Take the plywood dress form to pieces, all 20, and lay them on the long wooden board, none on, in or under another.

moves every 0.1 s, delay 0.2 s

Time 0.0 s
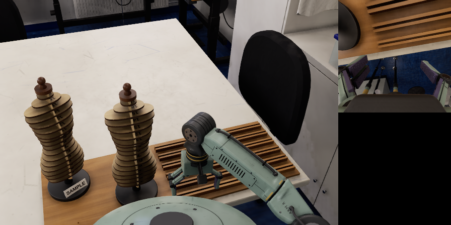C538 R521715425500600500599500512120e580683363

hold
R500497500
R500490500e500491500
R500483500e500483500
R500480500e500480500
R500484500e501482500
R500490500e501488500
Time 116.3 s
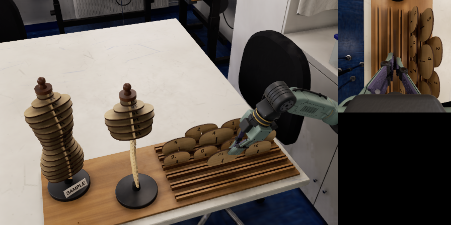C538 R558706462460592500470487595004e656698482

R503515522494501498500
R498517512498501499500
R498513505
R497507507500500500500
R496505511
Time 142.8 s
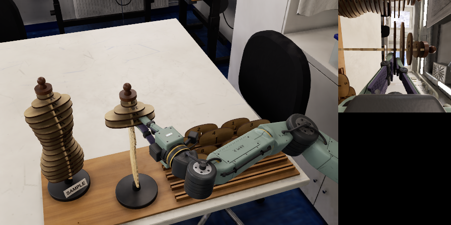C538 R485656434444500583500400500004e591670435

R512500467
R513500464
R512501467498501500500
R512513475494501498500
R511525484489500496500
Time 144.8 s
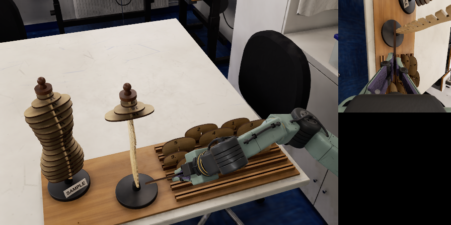C538 R511697424459582541474447581004e602677453

R520516522482500494500e522516525
R520514524482500494500e524512523
R520513526482500493500e526510521
R520511529482500493500e525516520
R518513531484500494500e520520517
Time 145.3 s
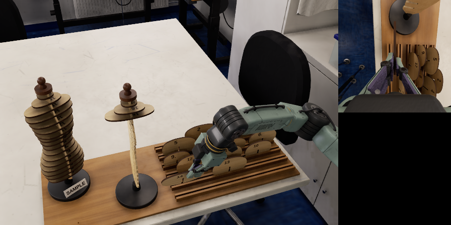C538 R522705436469595510470481593004e616683467

R509518528489501496500
R499521519494500498500
R496519510
R498513505
R498507508
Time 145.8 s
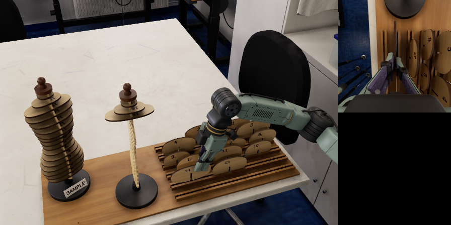C538 R526715448475597492470500595004e621693472

R496503511
R497503506
R500506499
R502510495
R501513494
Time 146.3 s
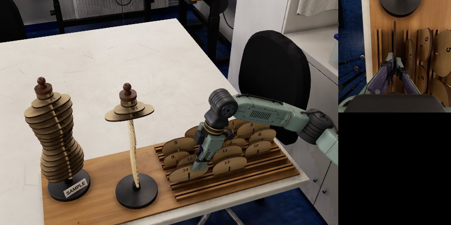C538 R525717451474596492470500595004e622694473

R500513495499500498500
hold
hold
hold
R499502498
R499496498
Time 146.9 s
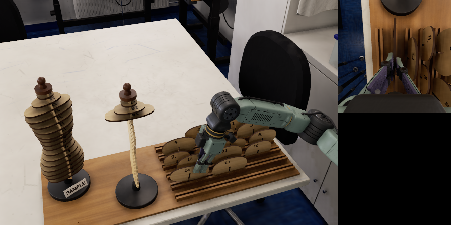C538 R526718450474596493471499596004e622695473

R500495496
R501497494
R501502495
R500505498
R500504501
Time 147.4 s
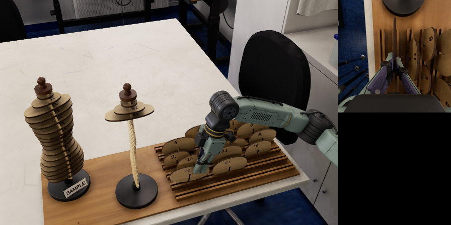C538 R526717448475597492470500595004e621695472

R500502501
R499503504
R498503507e500497500
R497503509
R498504508
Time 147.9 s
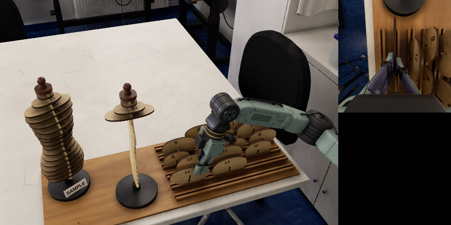C538 R526718449475596492470500595004e622695473

R499505505
R500507502
R501509499
R501510498
hold
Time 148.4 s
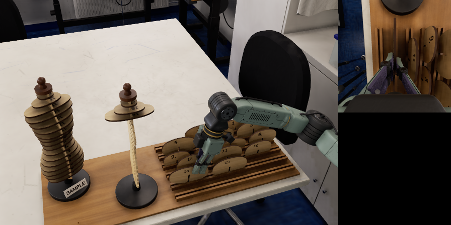C538 R525720450475597491470501595004e622696473

R500501499
hold
hold
R500501500500500500514
R500502500500500500506
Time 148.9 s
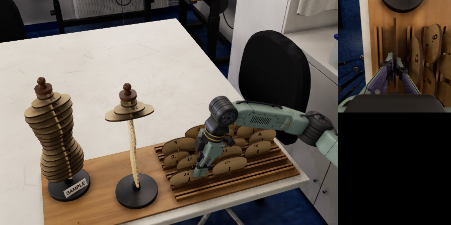C538 R526722450475597492470500595004e622697473

hold
hold
R501494500
R504484501
R510475503503500501500
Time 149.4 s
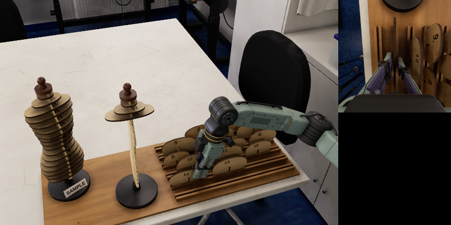C538 R526722450475597492470500595012e622697473

R519471505507500502500e516481505
R515471502512500504500e512476502
R498474495515500505500e500474495
R484478490517500505500
R480480487517499505500
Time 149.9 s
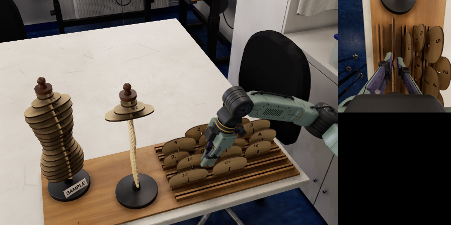C538 R531707450469595508471482594012e626686473

R480479486517499506500
R480480487517500506500
R480479486518500506500
R481479486518500506500
R482478486517500506500
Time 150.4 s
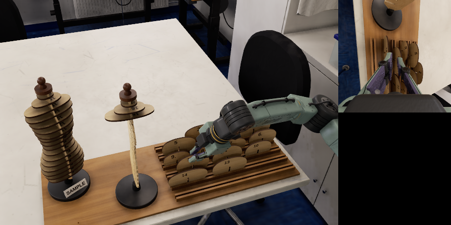C538 R519695443460584538474450582012e617673464

R483478487517500506500
R483477486518500507500
R484476487518499507500e486488480
R485476487517499506500e484493480
R485476487517500506500e484494480
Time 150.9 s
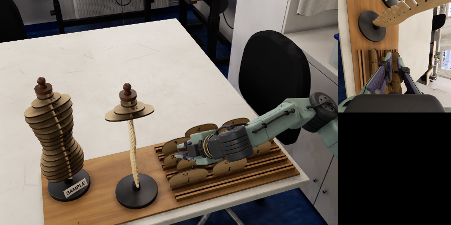C538 R510683435452561563481423560012e608664452

R485474487518500506500e483498480
R486474487518500506500e484500481
R486475488517500506500e485503483
R486473489517499506500e487502485
R487473490518499506500e487504486
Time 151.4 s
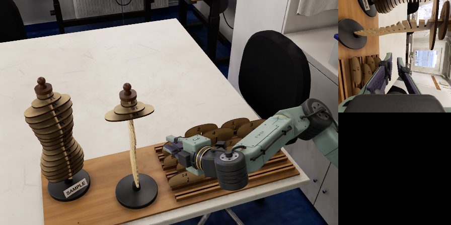C538 R502668428447532578490406532012e599663442

R487473491518500506500e487508488
R485474495516500506500e487512490
R484475500512499504500e489511493
R487482504507499503500e493506495
R492491504504500502500
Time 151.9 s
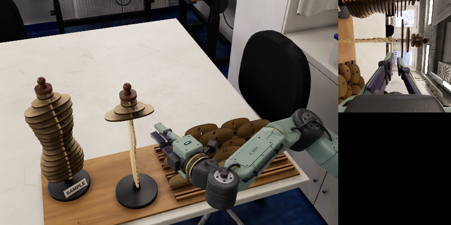C538 R494654425445503583499400503012e592667435

R497499503
hold
hold
hold
R495500507500500500497
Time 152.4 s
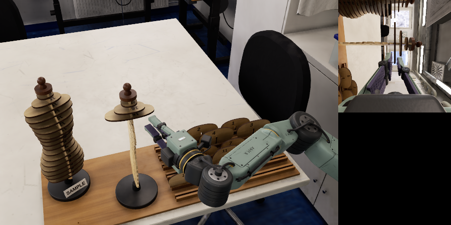C538 R492651426445500583500400500012e592667435

R491500514
R489501518
R488500519
R489500517
R491500512
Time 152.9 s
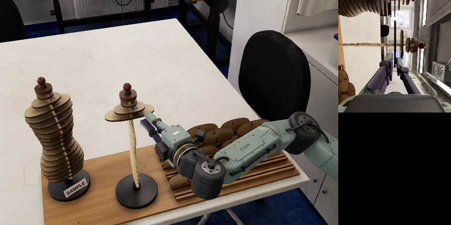C538 R487651434445500584500400500008e592669436

R495500507e499505502
Re499504501
hold
hold
R500500500500500500492
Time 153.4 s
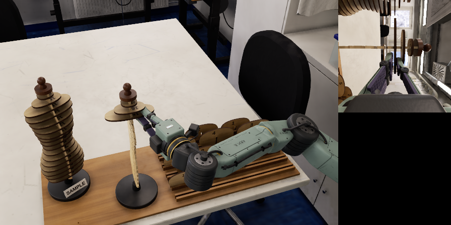C538 R485651437445500583500400500008e591670436

hold
hold
hold
hold
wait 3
R500500499
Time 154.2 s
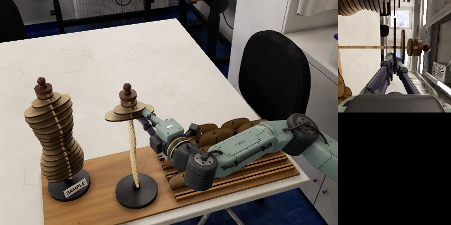C538 R485651437445500583500400500005e591670436

R502500492
R505500484
R508500477
R510500473
R511499469
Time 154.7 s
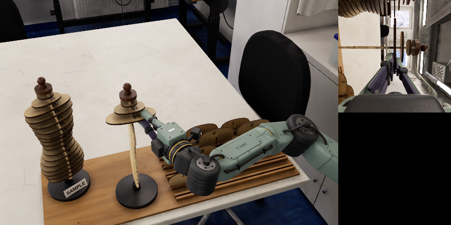C538 R487651431445500583500400500004e590670434

R511501470499500500500
R514514479494500498500
R516527488489500496500e499507504
R516531497485501495500
R515530502482501494500
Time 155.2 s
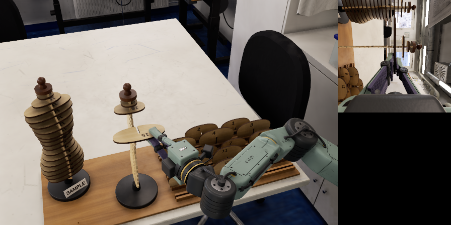C538 R494657418444508583497400508004e588671432

R515529504482501493500
R516529505482501494500e503512514
R517529506481500494500e507505516
R517528507481500493500e512500519
R518527507482500493500e512500518
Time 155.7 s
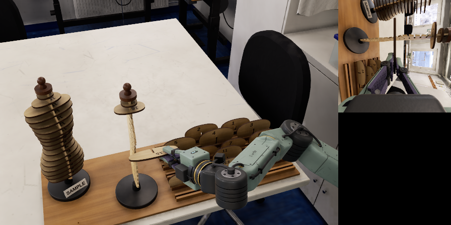C538 R503673419447541574487410541004e590677439

R520526507482501494500e512507520
R521526509482501494500e514509522
R521526510482500493500e519503524
R523526510481500493500e523501526
R525524511481501494500e527500527
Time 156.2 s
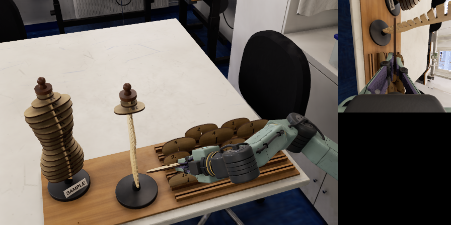C538 R514688424454569556478430568004e599680451

R527523512482501494500e531500528
R528522513482500493500e535500528
R530521514481500493500e538500527
R531520516481500493500e541501526
R533518517481500493500e541506525
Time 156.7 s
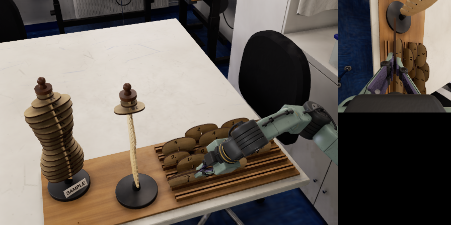C538 R529701430463588529473460587004e616680466

R535517518482500494500e537518523
R536517520483500494500e540519521
R537519522484500494500e543515518
R529520520488500496500e536518514
R519523516494500497500e523520509
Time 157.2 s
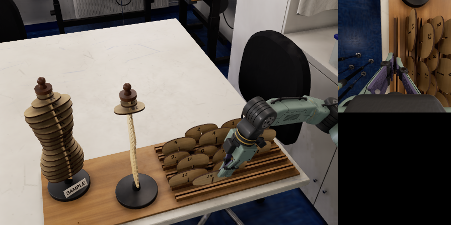C538 R548711440473596498470494595004e639687478

R508520510498500498500e511512504
R502514505
R498507507
R496503512
R497503507
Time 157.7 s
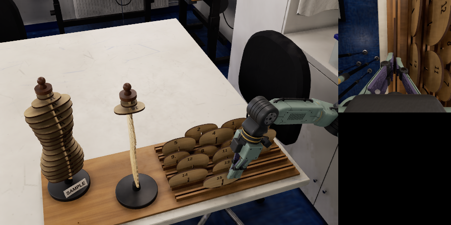C538 R553719445476597492470500595004e646694481

R500505499
R501509495
R501512494
R501511496
hold
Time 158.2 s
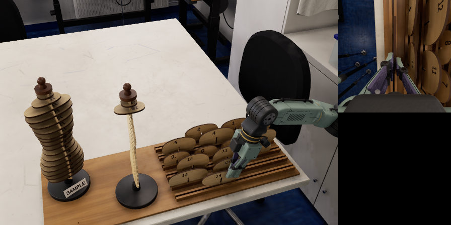C538 R553721446474596493471499596005e647695481

hold
hold
R499501498
R499496498
R500495497
R502497495
